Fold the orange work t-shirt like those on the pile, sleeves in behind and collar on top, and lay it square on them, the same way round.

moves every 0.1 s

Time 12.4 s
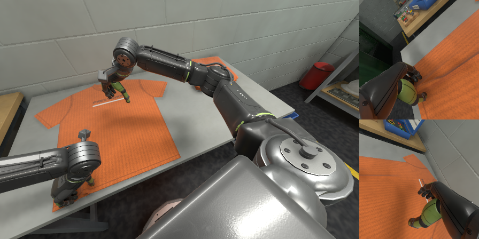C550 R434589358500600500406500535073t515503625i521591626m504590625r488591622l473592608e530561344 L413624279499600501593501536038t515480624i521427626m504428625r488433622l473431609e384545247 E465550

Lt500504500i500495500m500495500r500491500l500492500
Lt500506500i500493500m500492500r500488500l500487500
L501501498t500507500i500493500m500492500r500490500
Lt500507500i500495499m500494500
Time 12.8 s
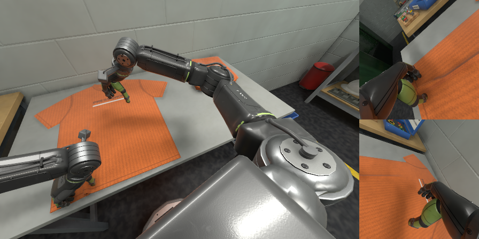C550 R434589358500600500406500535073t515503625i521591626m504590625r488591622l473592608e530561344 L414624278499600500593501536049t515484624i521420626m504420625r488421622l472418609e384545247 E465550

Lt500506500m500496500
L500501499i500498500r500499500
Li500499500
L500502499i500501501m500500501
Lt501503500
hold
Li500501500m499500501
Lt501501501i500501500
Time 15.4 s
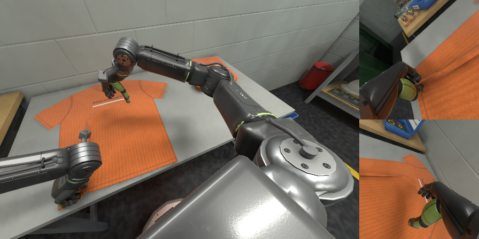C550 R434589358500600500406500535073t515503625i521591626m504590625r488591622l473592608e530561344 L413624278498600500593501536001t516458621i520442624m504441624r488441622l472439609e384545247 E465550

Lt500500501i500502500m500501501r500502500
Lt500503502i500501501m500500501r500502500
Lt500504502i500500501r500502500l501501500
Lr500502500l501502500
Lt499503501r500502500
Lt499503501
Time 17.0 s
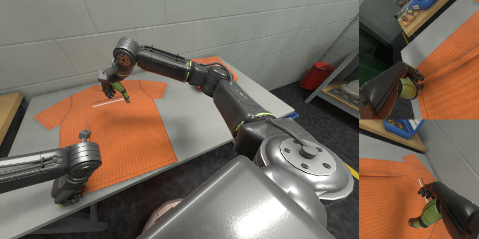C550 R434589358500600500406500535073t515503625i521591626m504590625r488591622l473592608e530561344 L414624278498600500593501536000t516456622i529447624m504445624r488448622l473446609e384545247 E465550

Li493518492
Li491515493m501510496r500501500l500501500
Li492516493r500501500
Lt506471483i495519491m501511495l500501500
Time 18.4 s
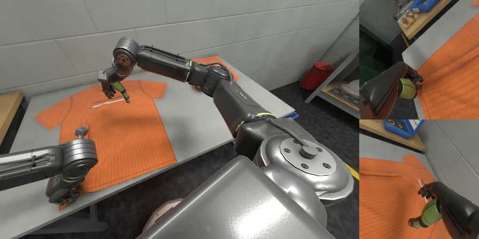C550 R434589357500600500406500535073t515503625i521591626m504590625r488591622l473592608e530561344 L413619278499600500594501534000t511454621i522445626m502444626r488451622l472449609e384542245 E465550

L498474498500502500500e502470495
L499472499500503500500e501473493
L500473499500503499500e502474492
L499476499500502499500e503473492
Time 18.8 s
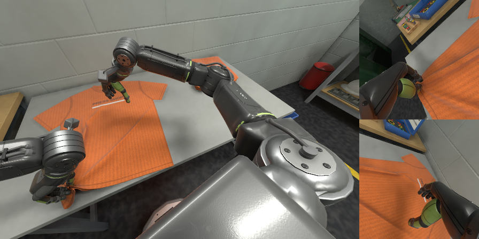C550 R434589357500600500406500535073t515503625i521591626m504590625r488591622l473592608e530561344 L413608278500600500595500531000t511454621i522445626m502444626r488451622l472449609e384530242 E465550

L498480498500502500500e502480492
L499483498e501489494
L500487498499501500500e500493495
L500493499
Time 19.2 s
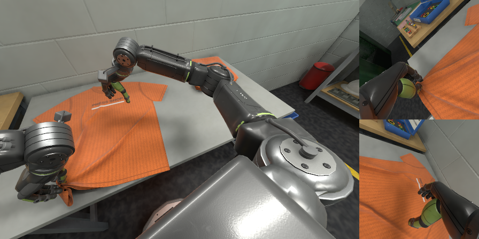C550 R434589358500600500406500535073t515503625i521591626m504590625r488591622l473592608e530561344 L412600278500600500596500529000t511454621i522445626m502444626r488451622l472449609e385523239 E465550

hold
hold
hold
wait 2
E508499
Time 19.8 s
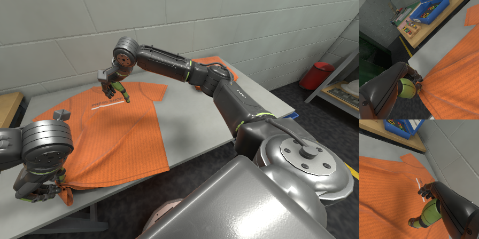C550 R434589358500600500407500535073t515503625i521591626m504590625r488591622l473592608e530561344 L412600278500600499596500528000t511454621i522445626m502444626r488451622l472449609e385523239 E465550

L501499499501500500500 E532498
E565496
E593494
L500499499 E604494
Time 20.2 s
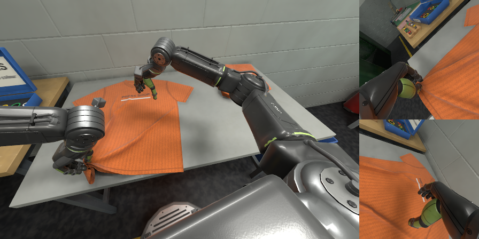C549 R471589370500600500420500559073t515503625i521591626m504590625r488591622l473592608e560561331 L428600299501600500600499501000t511454621i522445626m502444626r488451622l472449609e391523269 E481549

E594494
E564496
hold
hold
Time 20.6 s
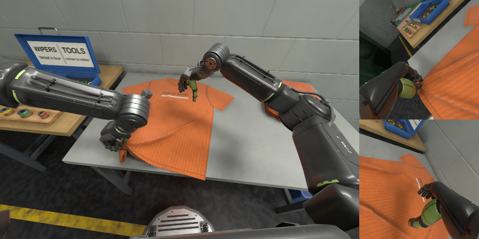C548 R510589372500600500439500579073t515503625i521591626m504590625r488591622l473592608e584561310 L449601315501600500597499474000t511454621i522445626m502444626r488451622l472449609e405524296 E497548

hold
hold
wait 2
R503499500 L500494499500502501500e503493499
R506498501500499500500 L501489499501503502500e505487498
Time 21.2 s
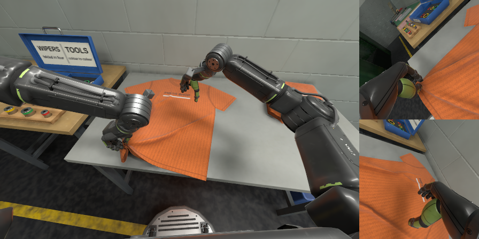C548 R511590372500600500439500579073t515503625i521591626m504590625r488591622l473592608e585561309 L450600316500600500596500473000t511454621i522445626m502444626r488451622l472449609e406523297 E497548

R508498502 L502487500502503502500e507484497
R508498503500499500500 L501486500502504503500e506484496
R509497503500498500500 L501483500502505504500e506484495
R510497503 L501480500502505504500e507481493
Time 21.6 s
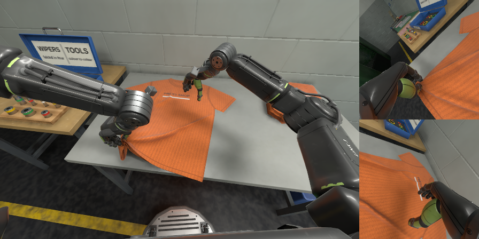C548 R515589373500600500438501578073t515503625i521591626m504590625r488591622l473592608e587561309 L450594316496600503594505467000t511454621i522445626m502444626r488451622l472449609e409516295 E497548

R512497504500498500500 L501477501502506504500e509475490
R514497504500498500500 L502474501503507504500e508476489
R516498505500498500500 L503473501503507505500e507478488
R517498506500497500500 L502472501503508506500e510474484
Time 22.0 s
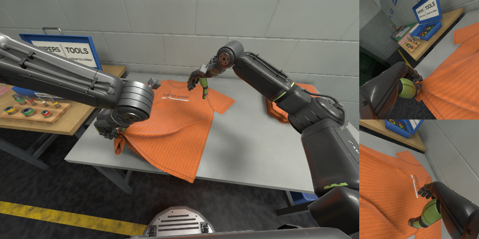C548 R521589376500600499435501576073t515503625i521591626m504590625r488591622l473592608e589561307 L450584317490599507590512458000t512454621i522445626m502444626r488451622l472449609e412506291 E497548

R518496507501497500500 L502471501504509506500e509474483
R518495507501497500500 L504470501504509506500e505480485
R518496507500498500500 L504468501504509506500e505481483
R517496507500498500500 L503467501504509506500e507476477
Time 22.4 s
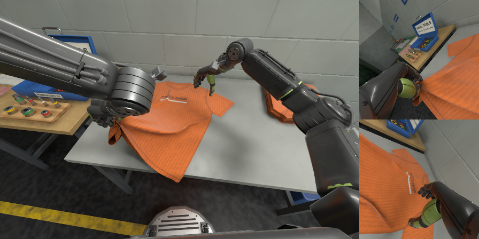C548 R528587379500600500432500573073t515503625i521591626m504590625r488591622l473592608e591560306 L451571319482597515582523448000t512454621i522445626m502444626r488451622l472449609e415495283 E497548

R517495507500497500500 L503468501504508506500e506478478
R516495506500497500500 L502469501504508506500e501485482
R515496506500498500500 L501471501503508505500e497490485
R513497505500498500500 L501474501503507504500
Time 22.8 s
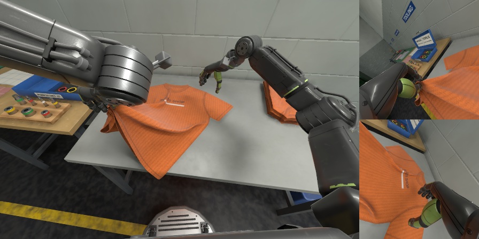C548 R535586382500600500430500571073t515503625i521591626m504590625r488591622l473592608e592559306 L452559320477595522574532440000t512454621i522445626m502444626r488451622l472449609e416488274 E497548

R511497504500498500500 L501477501503506504500
R511497503501498500500 L500480501503506504500
R509497503 L499483500502505503500
R508498502500499500500 L499484499502504503500
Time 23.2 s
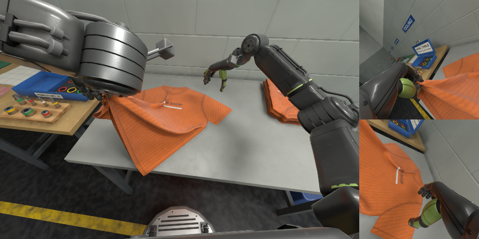C548 R541586385500600500428500569073t515503625i521591626m504590625r488591622l473592608e593559306 L452550321474592528565538435000t512454621i522445626m502444626r488451622l472449609e414486270 E497548

R506498502 L500486499502503503500
R506498502500499499500 L500489500502503502500
L500493500
hold
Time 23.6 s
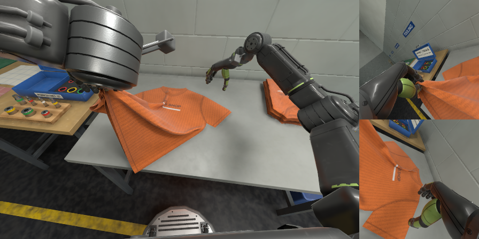C548 R543585386500600500427500568073t515503625i521591626m504590625r488591622l473592608e592558306 L453545321472591531561542433000t512454621i522445626m502444626r488451622l472449609e413485268 E497548

hold
R500499499
hold
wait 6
B501501501
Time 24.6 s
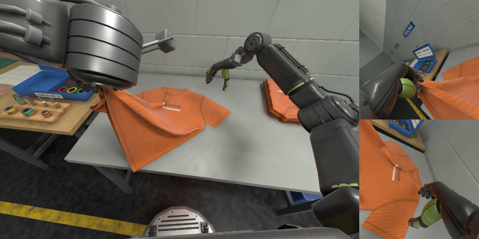C548 R543585386500600500427500568073t515503625i521591626m504590625r488591622l473592608e593558306 L453545321472591531562542433000t512454621i522445626m502444626r488451622l472449609e413485268 E497548

B505508509
B513520522
B520532536
B526542546
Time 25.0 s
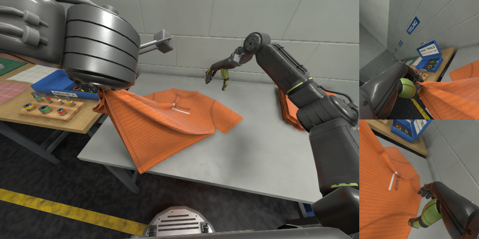C548 R542585386500600500427500568073t515503625i521591626m504590625r488591622l473592608e594558304 L451545322472591531561542433000t512454621i522445626m502444626r488451622l472449609e414486269 E497548

B529548552
R499499499500500500500 B531550554
L502498497 B528546551
B524540543
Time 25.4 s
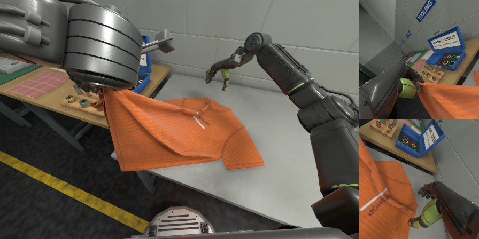C548 R543586385500600500426501568073t515503625i521591626m504590625r488591622l473592608e597558302 L453546321472591531562541433000t512454621i522445626m502444626r488451622l472449609e417485267 E497548

B517529531
B510515517
hold
R506499498
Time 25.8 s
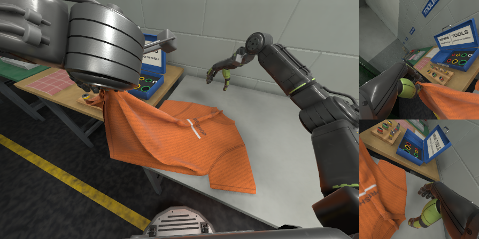C548 R544585385500600500427500568073t515503625i521591626m504590625r488591622l473592608e594558305 L454545321472591531562542433000t512454621i522445626m502444626r488451622l472449609e415485267 E497548

hold
hold
hold
hold
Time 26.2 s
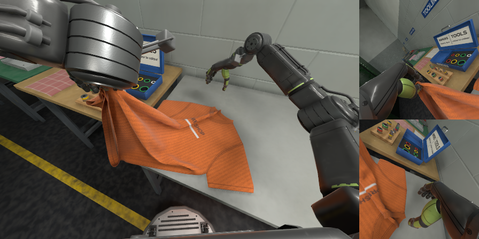C548 R543585386500600500427500568073t515503625i521591626m504590625r488591622l473592608e592558306 L453545321472591531561542433000t512454621i522445626m502444626r488451622l472449609e413485268 E497548

hold
hold
hold
hold
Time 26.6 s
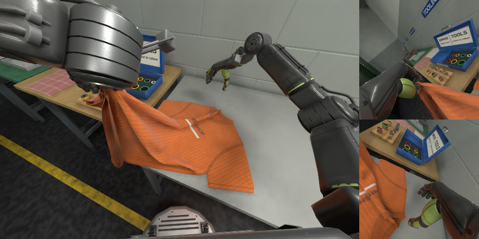C548 R543585386500600500427500568073t515503625i521591626m504590625r488591622l473592608e592558306 L453545321472591531561542433000t512454621i522445626m502444626r488451622l472449609e413485268 E497548

hold
hold
hold
hold
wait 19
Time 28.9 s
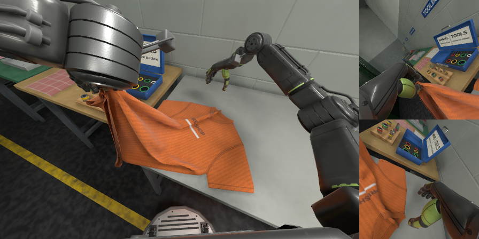C548 R543585386500600500427500568073t515503625i521591626m504590625r488591622l473592608e593558306 L453545321472591531561542433000t512454621i522445626m502444626r488451622l472449609e413485268 E497548

R494504500t500503500i500496500m500496500r500496500l500497501
R489511501500499500500
R485518501
R484522502501498500500t500502500m500499500
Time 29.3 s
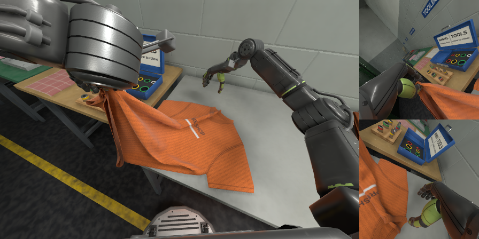C548 R539591386500600500426500567067t515506625i521587626m504587625r488588622l473589609e591561307 L453545321472591531561542433000t512454621i522445626m502444626r488451622l472449609e413485268 E497548

R482529502t500511500i500494500m500497500
R483534502501498501500t500503500i500498500m500499500
R486537501501498501500t500511500i500494500m500497500
R490537500501498500500t500495500i500503500m500501500
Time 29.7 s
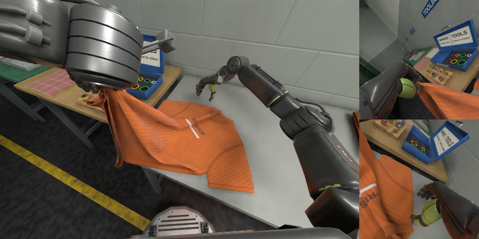C548 R532607388499600501424499564055t515514625i521582626m504585625r488587622l473589609e587568307 L453545321472591531561542433000t512454621i522445626m502444626r488451622l472449609e414485268 E497548

R494535500
R497531500500499500500m500502500
R499525500
R499519499
